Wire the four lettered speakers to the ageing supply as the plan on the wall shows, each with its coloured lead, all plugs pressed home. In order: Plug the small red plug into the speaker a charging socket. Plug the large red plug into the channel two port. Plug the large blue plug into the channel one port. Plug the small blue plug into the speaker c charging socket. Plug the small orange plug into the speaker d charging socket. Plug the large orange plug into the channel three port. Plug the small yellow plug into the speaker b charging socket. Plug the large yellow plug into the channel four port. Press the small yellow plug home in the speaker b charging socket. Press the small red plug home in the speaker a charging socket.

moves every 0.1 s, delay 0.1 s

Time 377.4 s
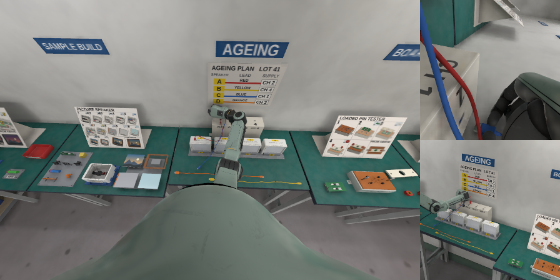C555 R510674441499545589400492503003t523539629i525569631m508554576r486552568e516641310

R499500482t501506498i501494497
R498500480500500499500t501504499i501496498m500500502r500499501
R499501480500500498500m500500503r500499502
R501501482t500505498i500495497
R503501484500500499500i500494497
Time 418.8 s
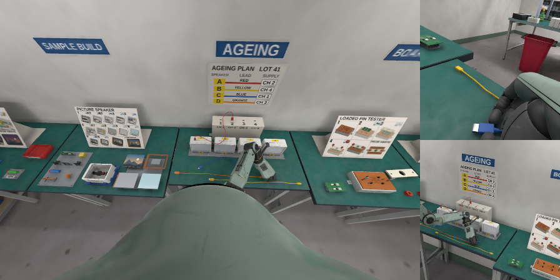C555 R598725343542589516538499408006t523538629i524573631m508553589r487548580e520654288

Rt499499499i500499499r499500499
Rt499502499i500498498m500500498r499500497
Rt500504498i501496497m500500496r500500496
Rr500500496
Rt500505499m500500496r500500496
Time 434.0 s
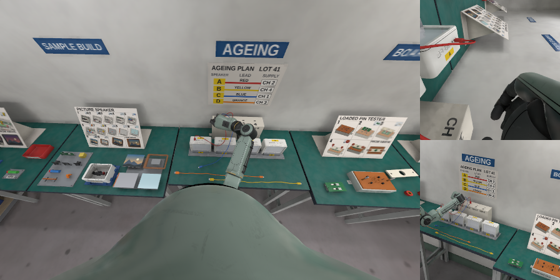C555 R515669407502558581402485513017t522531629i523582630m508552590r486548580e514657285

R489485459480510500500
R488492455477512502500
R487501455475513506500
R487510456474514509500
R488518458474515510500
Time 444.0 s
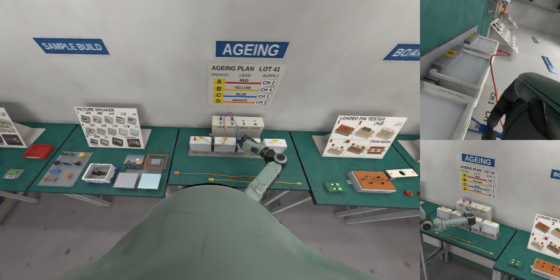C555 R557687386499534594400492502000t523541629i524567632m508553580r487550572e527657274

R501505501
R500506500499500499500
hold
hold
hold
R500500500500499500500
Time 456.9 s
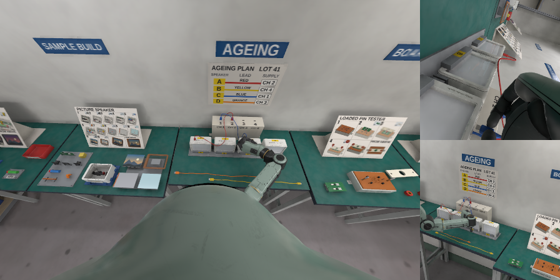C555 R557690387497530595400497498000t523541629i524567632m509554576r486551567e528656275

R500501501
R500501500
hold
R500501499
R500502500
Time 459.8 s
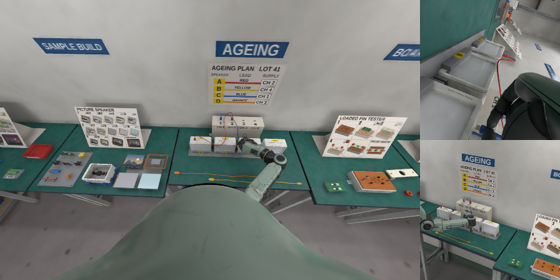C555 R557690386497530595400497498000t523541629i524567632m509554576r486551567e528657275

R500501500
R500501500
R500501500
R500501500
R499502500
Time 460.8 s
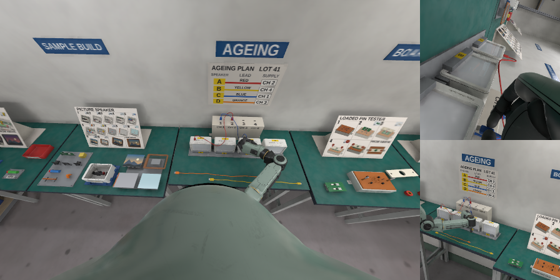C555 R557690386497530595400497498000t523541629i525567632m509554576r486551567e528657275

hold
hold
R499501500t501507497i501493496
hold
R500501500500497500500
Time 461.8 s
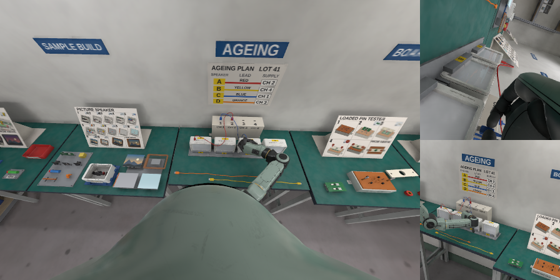C555 R557690386490530595401497490000t523542629i525567631m509554576r486551567e532654279

R497501501500513500500t502510496i502490495
R497502501500512500500t502511495i502489494
R499502500500504500500t502512494i501488493
R501502500500496500500t502513493i501487492
R502501501500494500500
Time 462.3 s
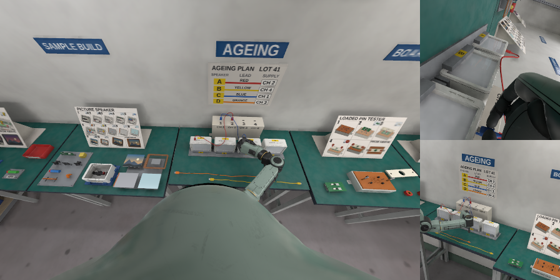C555 R557691386503530595400497504000t522541629i524567632m509554576r486551567e524659272

R501501501500495500500
R500501500
hold
hold
R500501501500500501500t503515492i503486491
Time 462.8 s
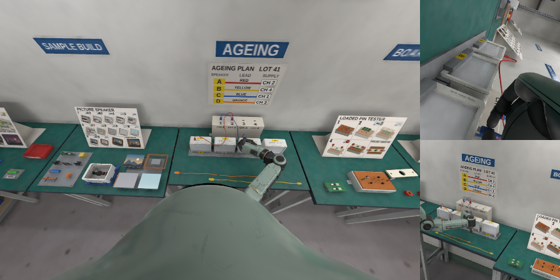C555 R557691386497530595400497498000t523541629i524567632m509554576r486551567e528657275

R501502501500499502500t503516492i503485491
R501503501500497502500i503485490
R501503501500494502500
R502504501499493502500i502484490
R501503501499495501500
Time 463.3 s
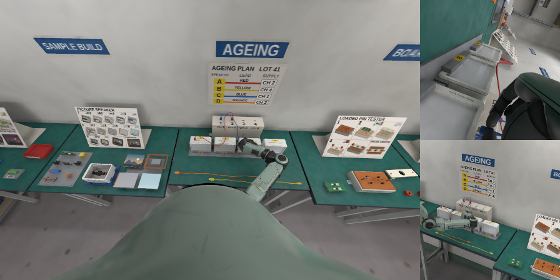C555 R557691386490529595401494492000t523542629i525567632m509554576r486551567e531655278

R500504501500503500500
R499504502500510500500
R498505501499513500500
R498505501500513500500
R500505501500505500500
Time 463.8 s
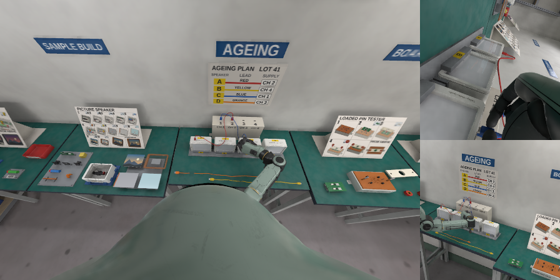C555 R557691386501530595400493503000t522542629i525567632m509554576r486551567e528657275

R501505501500496500500
R502504501500494500500
R501504501500495500500
hold
hold
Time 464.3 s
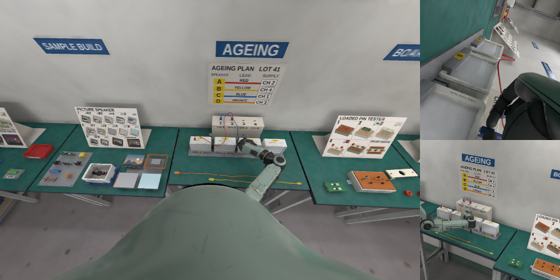C555 R557691386496529596400494498000t522542629i525567632m509554576r486551567e528656276

hold
Rt505516492
R500504502
R500504502499497500500
R501505503499496500500
R500505503500499500500
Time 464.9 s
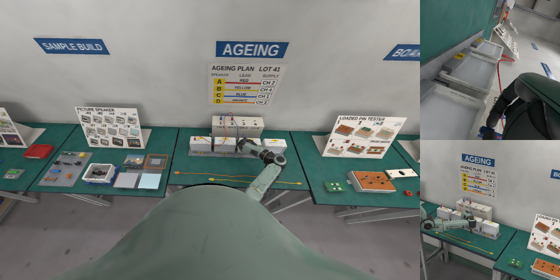C555 R557691386495530595400494496000t522542629i525567632m509554576r486551567e530656277

R499505502500503500500
R499505501499506500500
R499506501499506500500
R500506501500501500500
R501506501500497501500
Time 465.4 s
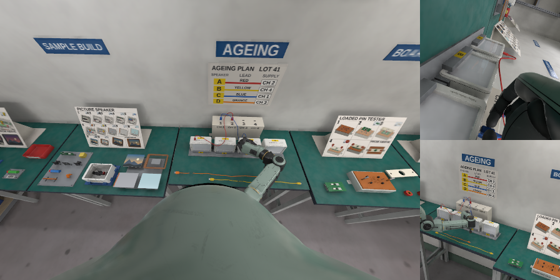C554 R557692387499530595400494501000t522542629i525567632m509554576r486551567e528657275

hold
R500505501499499500500
hold
R500504501500500500500
hold
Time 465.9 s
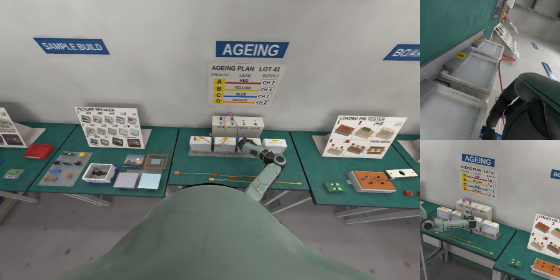C555 R557692387496530595400493498000t522542629i525567632m509554576r486551567e529656277

hold
Rt506517491i503483489
R500505501
R500506501
R499507501
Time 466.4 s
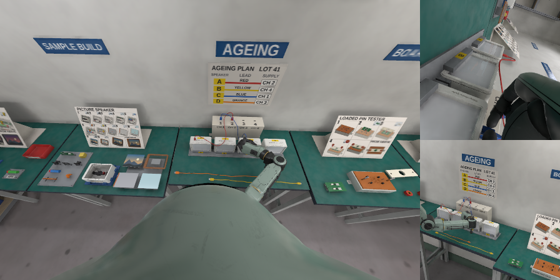C555 R557692387496529595400494498000t522542629i524567632m509554576r486551567e529656277

R499507502
R499508501
hold
hold
hold
R499503501t503509496i502491495
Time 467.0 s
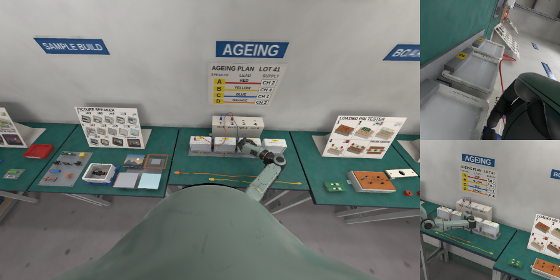C554 R557693387496529596400494498000t522542629i524567632m509554576r486551567e530656277

R499499500t499500500i500499500
Rt500499500i500501500
R499499501
R500498501t500498500i500502500
Ri500502500
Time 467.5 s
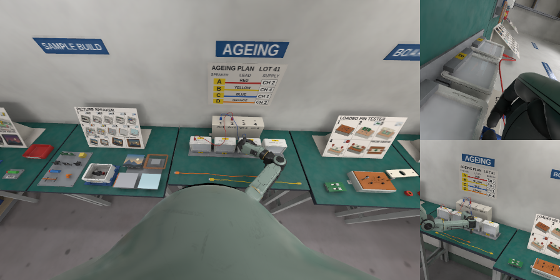C555 R557692386496530595400493498001t522541629i524567632m509554576r486551567e529656276

R500499500t500495500i499505500m500500501r500500501
R500499499t500492501i499509499m500499506r500498506
R500499496t500490502i498511499m500498509r500499506
R500498492t500491501i499510499m499498509r500499506
R500496488499501500500t500496499m499500507r500499506
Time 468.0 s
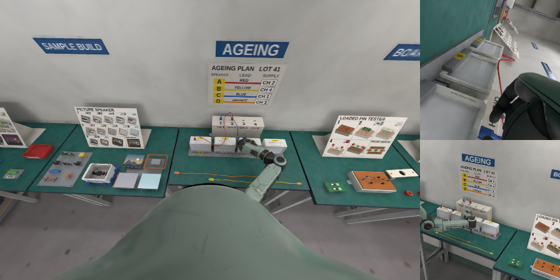C555 R557691385496530595400493498015t522531631i523579631m509552583r487550573e529656275

R500495486498503500500t500500498r500499505
R501493484497508501500m500501503r500499504
R501492484495512501500
R502491484492517502500m500500501
R503491485490521503500
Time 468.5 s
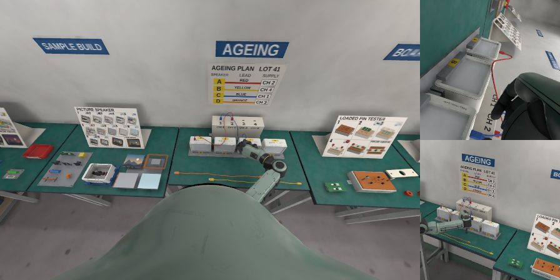C555 R558688378507535593401493510019t522530629i523583631m508553589r487549579e520661266

R503491486490524504500
R504491486489526505500
R505492487490526506500
R504493489491525507500
R504494489492524507500
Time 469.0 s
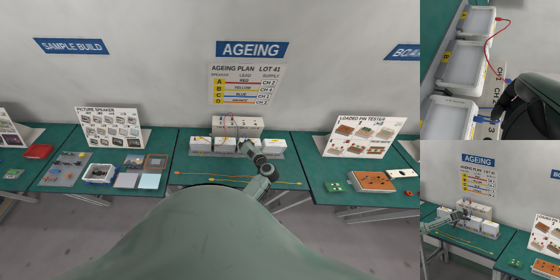C555 R562684368544557569419491558019t522530629i523583631m508553589r487549579e505665253

R504494489493524508500
R504495489493523509500
R504497489494523509500
R505498489494524510500
R505499487495525511500
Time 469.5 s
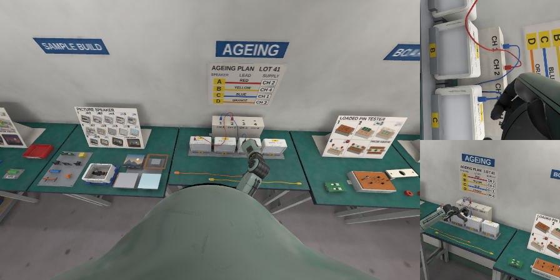C555 R564682360557573537455490589019t522530629i523583631m508553589r487549579e499666249

R505499486496525512500
R505500486497526512500
R505501485498528513500
R505502484500528514500
R505502484501529514500
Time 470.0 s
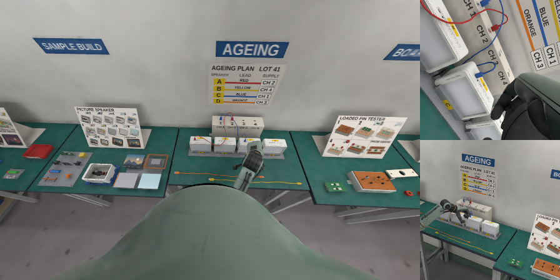C555 R567683350548588505506491599019t522530629i523583631m508553589r487549579e499666250

R505502483502529514500
R505502482504528514500
R505502482506529513500
R505502482507529512500
R505502482508528511500
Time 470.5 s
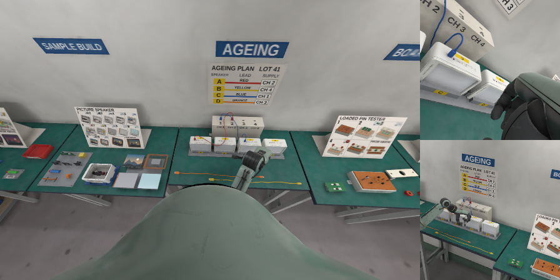C555 R568684340521598494560492580019t522530629i523583631m508553589r487549579e500666251

R505502482509528510500
R505502483510528509500
R505502484510529507500
R504502486510529506500
R504503490510529504500
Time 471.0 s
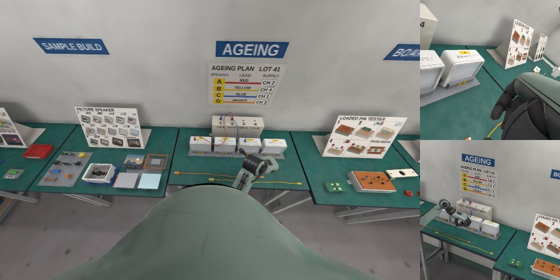C555 R570685332505600505592494540019t522530629i523583631m508553589r487549579e498666248

R504505494509530502500
R504505497507531501500
R504505500506531501500
R505505502506531500500
R505505503506531498500
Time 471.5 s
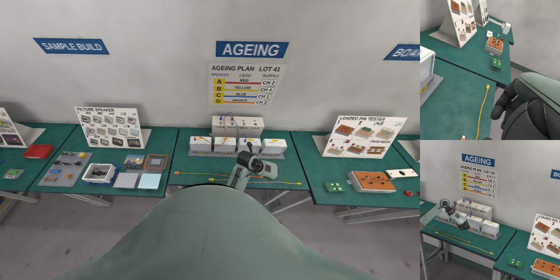C555 R572688330509597520597496475019t522530629i523583631m508553589r487549579e499666250

R504505503505531497500
R504504503505530497500
R504503503505528498500
R504503502504525498500
R504503503502521498500
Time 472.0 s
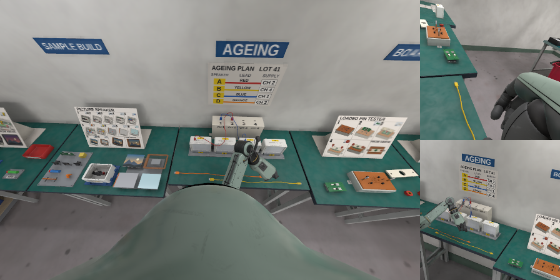C555 R576690331525594521571497430019t522530629i523583631m508553589r487549579e504664263

R502503503501516498500
R501501501501508499500
R500500500
hold
hold
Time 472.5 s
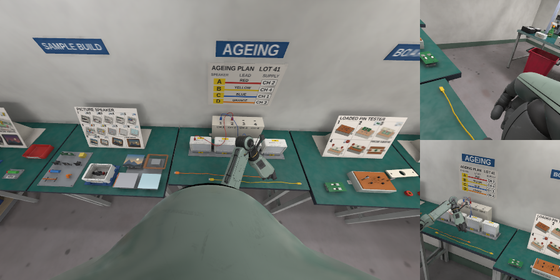C555 R577691332533593517552498415019t522530629i523583631m508553589r487549579e507662270

R500501500
R500506500e500506500
R500514500e500514501
R500520500e500520500
R500525500e500521500
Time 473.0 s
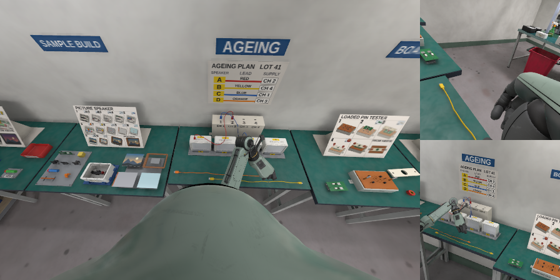C555 R577691332532593517552498415019t522530629i523583631m508553589r487549579e507661270

R500526500e500521499
R500521500e500520500
R500519500e500520500
R500519500e500520500
R500520500e500520500
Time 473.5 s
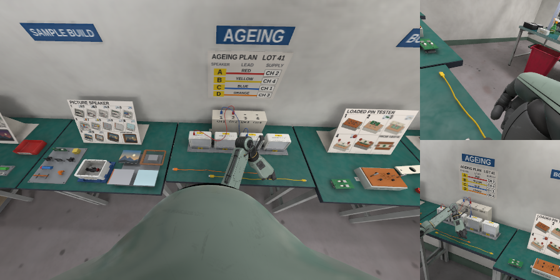C555 R577692332532593517552498415019t522530629i523583631m508553589r487549579e507661270

R500520500e500520500
R500517500e500520501
R500510500e501516502
hold
hold
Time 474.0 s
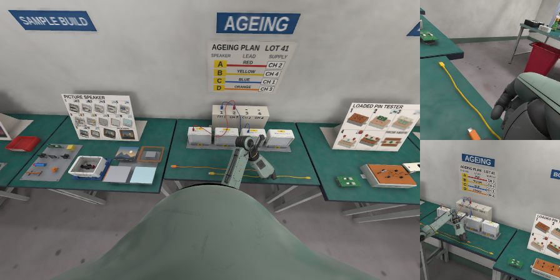C555 R577691332532593517552498415019t522530629i523583631m508553589r487549579e507662270

hold
hold
R504505503t500499500
R508511505
R509514506500499500500
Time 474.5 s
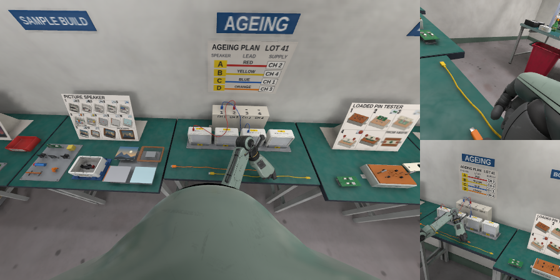C555 R579692333532593517552498415019t522530629i523583631m508553589r487549579e508662270

R507514505
R504513502
R502511500
R501508499
R500506499
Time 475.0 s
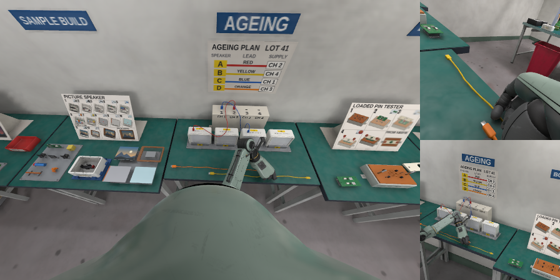C555 R581699335532593518553498415019t522529628i523583631m508553589r487549579e509662271

hold
Rt500500501
Ri500501500
hold
Rt500501501i500498500
Rt499504501i500495500
hold
Ri501495500
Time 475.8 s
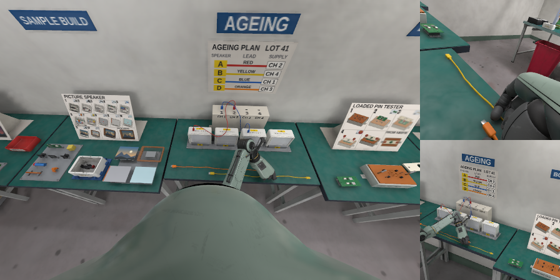C555 R581699335532593518553498415017t523530628i523580631m508553589r487549579e509662271

R501504499t500503500i501495500
Ri501495500
Rt499503500i500495500
Rt499504501i500495500
Rt499504501i500495500
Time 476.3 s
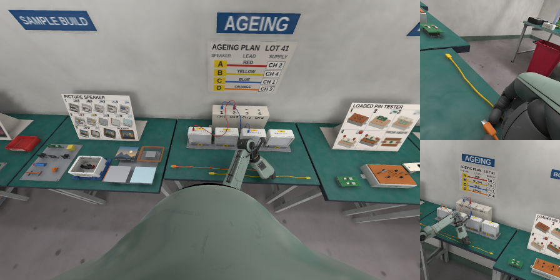C555 R581700335532593518553498415011t523533628i524574631m508553589r487549579e509662271

Rt499504501i501495500
Rt499504501i500499500
Rt499501500i500499499
Rt499503499i500497498m500500498r500500498
Rt499505498i501494497m500500496r500500496
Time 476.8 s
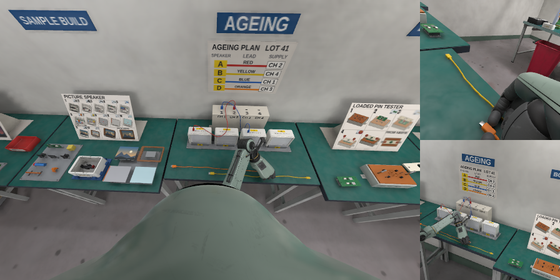C555 R582699335532593518553498415005t523537628i524570631m508553589r487549579e509662271

Rt500506498i501494497
R500503499t500507498i501494497m500500496r500500497
Rm500500496r500500497
Rt500506499i501495498r500500497
R500503499499499500500t500506499i501494498m500500496r500501497
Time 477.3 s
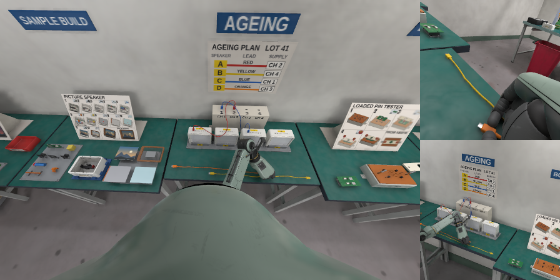C555 R582700335532593518553498415001t523539627i525566629m508553583r487549574e509662271

R500502499499494500500m500500496r500501497
R500501499500490500500t500507499r500501497
R500501499500488500500m500500497r500501497
R500501499499488500500
R500501499499492500500i501493497m500501498r500501498
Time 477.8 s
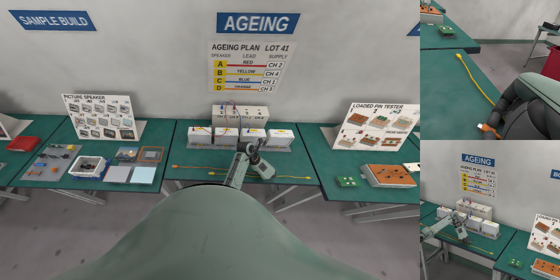C555 R581699335530593522563498423001t523539628i525566630m508553578r487550569e507663267

R500501499
hold
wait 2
Rt500503498i500497498
Rt500500499i500499500
R500501499500500500500t500499500i500501500
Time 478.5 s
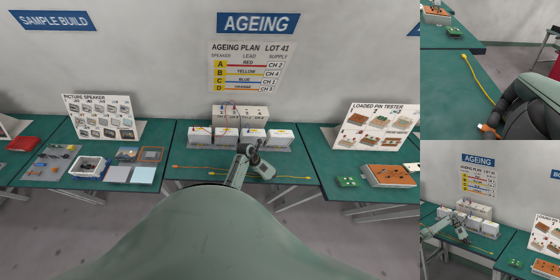C555 R581699335528593523568498427001t523539628i525566631m508554576r487551568e506664265

hold
Rt500499501i500502500
Rt500498500
Rt500494502i499506500m500500501r500500501
Rt499493502i499508500m500499506r500498506
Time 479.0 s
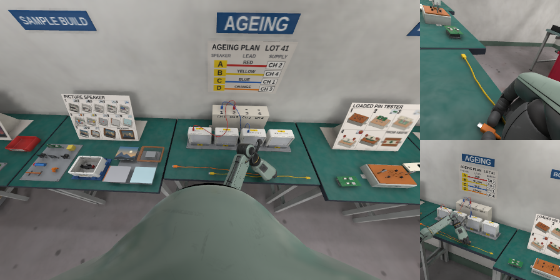C555 R581700335528593523568498427004t523538628i525568631m508554576r487551568e506664264

Rt499494501m500500507r500497508
Rm500500507r500498508
Rt498497501m500500507r500500506
Rt498498501m500499506r500500504
R499502501500503500500
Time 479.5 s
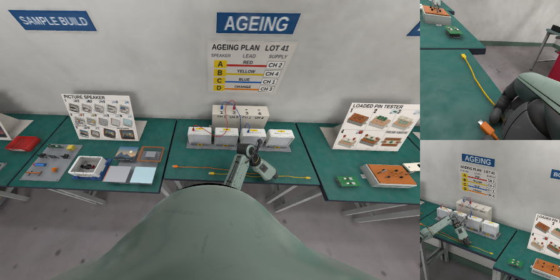C555 R581699335528593523568498427013t523533628i524576631m508553587r487548578e506664264

R499502501500508500500i500499500
R499503501500511500500t498499501m500500501
R499504502499512500500
R500504502499510500500
R500504501t501500502
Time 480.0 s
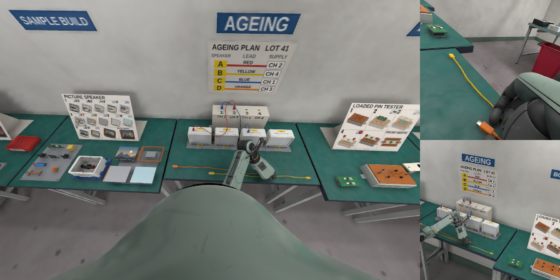C555 R581700335532593519555498417010t521534627i524575631m508552589r487548579e508663270

Rt502500501
Rt502501500i500497498m500500499r500500499
Rt502504499i501494497m500500496r500500497
R501502501499501500500t501505499i501493497r500500496
R501500500499502500500m500500496
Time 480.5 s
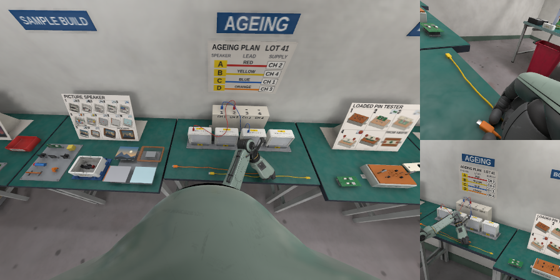C555 R581700335532593518553498415006t523537626i524572629m508552587r487548577e508662271

R501499500500506500500t499499502i499506503m500500503r500500503
R500500500500499500500t499498503i499508504m500500503
Rt499497503i499507503
Ri499502500m500500502
hold
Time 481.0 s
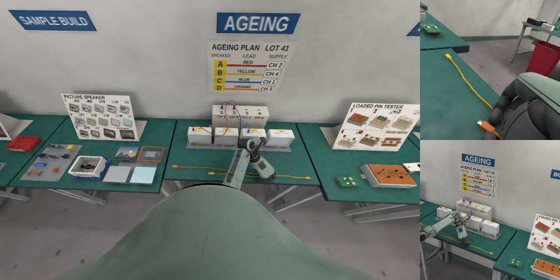C555 R582699335532593517553498415007t523538628i524576631m508552588r487548579e509662272

Rt499498501
Rt499502501i500497500
Rt500504501i501495500
Ri501495500
Ri501495500
